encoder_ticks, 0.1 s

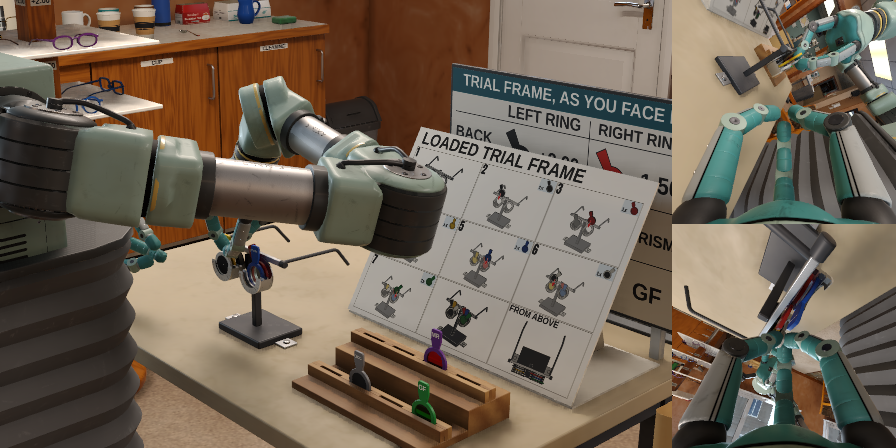R joints 76 34 -75 123 -124 88 62, 415 -12 141, 6 48 -88, -100 3 -5, 0, tips 0 -10 146, 5 4 145, -6 4 145. L joints 16 61 -43 116 -48 43 -105, 372 123 104, 15 -98 -11, 3 -10 99, 11, tips 0 14 147, 12 -7 146, -12 -7 146. Torso joints 402. Base. Camera -440 -1166 633, 64 70 -31, 74 -68 0
2908,2431,1196,3443,638,3045,2756,0,0,-10,146,5,4,145,-6,4,145,2234,2737,1556,3367,1501,2541,858,11,0,14,147,12,-7,146,-12,-7,146,402,0,0,2048

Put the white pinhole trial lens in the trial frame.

2910,2430,1197,3444,639,3047,2757,0,0,-4,143,-2,0,141,1,0,141,2234,2737,1556,3367,1501,2541,858,12,0,14,146,12,-7,146,-12,-7,146,402,0,0,2048
